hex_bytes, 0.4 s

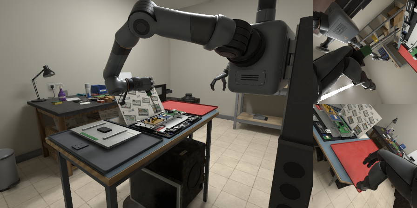R 505 186 1373, 0 100 -1, -98 0 22, 63, tips 16 7 123, 27 86 125, 6 86 125, -16 86 121. L -32 94 927, 34 -3 94, -94 7 34, 25, tips 16 6 124, 24 -36 72, 6 -36 69, -13 -37 59. Base. Camera 370, 0 22 98, 100 1 0

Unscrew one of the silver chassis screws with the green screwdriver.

8008008008008008005AA80080080080080080080080080080080080092F7B489D91A93B972B89800800800800800800800800800800800800800800800
